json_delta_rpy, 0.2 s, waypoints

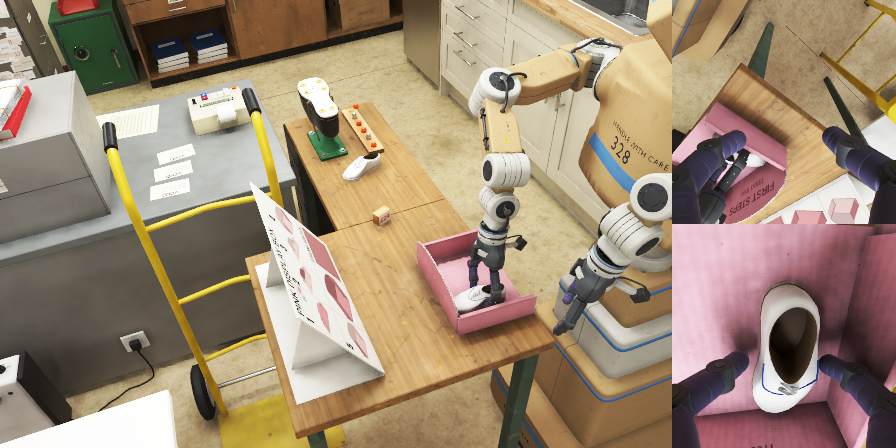R 450 -5 31, 18 16 -97, 5 98 17, 54, tips 0 -36 146, 0 35 146. L 405 199 176, 18 -18 -97, 73 69 1, 60, tips 0 39 146, 0 -38 147. Base. Camera 930 716 1026, -17 -73 -67, -94 31 -10

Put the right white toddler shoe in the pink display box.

{"right": {"position": {"x": -0.4, "y": -1.0, "z": -0.2}, "grip": 0.44, "thumb": {"thumb_x": 0.0, "thumb_y": -0.2, "thumb_z": 0.0}, "index": {"index_x": 0.0, "index_y": 0.7, "index_z": 0.0}}, "left": {"position": {"x": 0.2, "y": -0.3, "z": 0.0}, "thumb": {"thumb_x": 0.0, "thumb_y": 0.3, "thumb_z": 0.2}, "index": {"index_x": 0.0, "index_y": -0.4, "index_z": 0.5}}}
